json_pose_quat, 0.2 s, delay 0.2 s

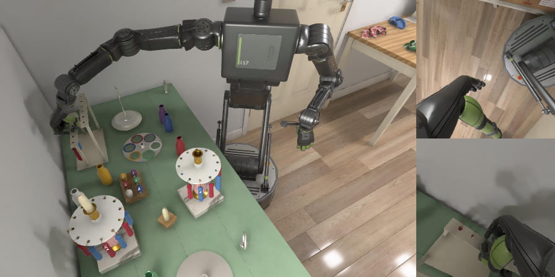R 378 -738 893, -10 15 -98, 49 -85 -18, 3, tips 18 33 106, 18 59 108, 7 43 71, -10 40 63, -21 39 57. L 84 267 698, -78 7 -62, -62 -20 76, 96, tips 15 12 123, 21 -106 124, 4 -106 125, -13 -107 122, -28 -104 102. Base. Camera 1026 -65 1630, -68 -10 -73, -13 99 -1
{"right": {"position": [0.378, -0.738, 0.893], "rotation": [0.087, -0.963, -0.255, 0.028], "gripper": 0.003, "thumb": [0.018, 0.033, 0.106], "index": [0.018, 0.059, 0.108], "middle": [0.007, 0.043, 0.071], "ring": [-0.010, 0.040, 0.063], "little": [-0.021, 0.039, 0.057]}, "left": {"position": [0.084, 0.267, 0.698], "rotation": [0.251, 0.688, -0.583, -0.354], "gripper": 0.096, "thumb": [0.015, 0.012, 0.123], "index": [0.021, -0.106, 0.124], "middle": [0.004, -0.106, 0.125], "ring": [-0.013, -0.107, 0.122], "little": [-0.028, -0.104, 0.102]}, "base": [0.000, 0.000, 0.000]}

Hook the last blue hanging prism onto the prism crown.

{"right": {"position": [0.378, -0.739, 0.894], "gripper": 0.000, "thumb": [0.018, 0.037, 0.105], "index": [0.019, 0.053, 0.106], "middle": [0.007, 0.043, 0.067], "ring": [-0.010, 0.040, 0.059], "little": [-0.021, 0.039, 0.054]}, "left": {"rotation": [0.251, 0.687, -0.583, -0.354]}, "base": [0.000, 0.000, 0.001]}
